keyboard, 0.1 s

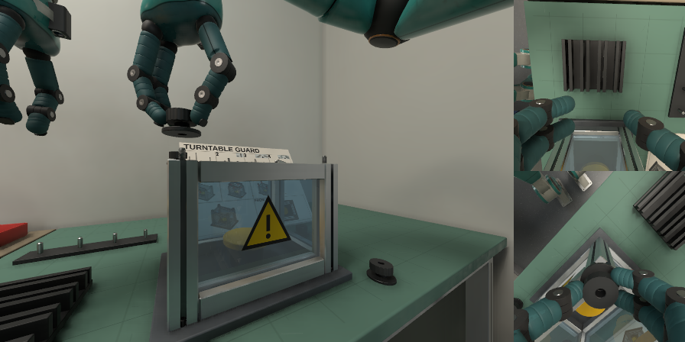R -82 -64 189, -1 100 0, -96 -1 27, 23, tips 0 -21 145, 12 18 146, -12 19 146. L -267 -62 190, 0 100 0, -42 0 91, 43, tips 0 31 145, 12 -30 146, -12 -30 146. Base. Head -17 0. Camera 175, 0 0 100, 100 0 0

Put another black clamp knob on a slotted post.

R> f1 x14
